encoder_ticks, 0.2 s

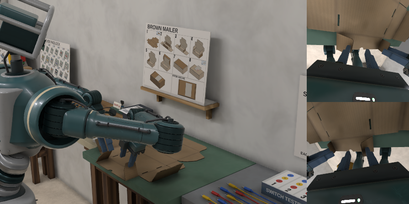R joints 77 46 -93 119 82 -60 72, 379 -72 70, 2 41 -91, 0 -91 -41, 44. L joints 78 44 -94 119 82 -60 73, 378 60 69, 2 -41 -91, -2 -91 41, 44. Torso joints 374. Base. Camera -481 -1338 768, 59 75 -30, 78 -62 -2
2928,2574,988,3404,2986,1367,2870,44,2933,2548,981,3397,2976,1370,2883,44,374,0,0,2048

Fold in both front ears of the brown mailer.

2971,2575,976,3473,2893,1300,2971,44,2978,2545,970,3463,2891,1300,2984,44,374,0,0,2048
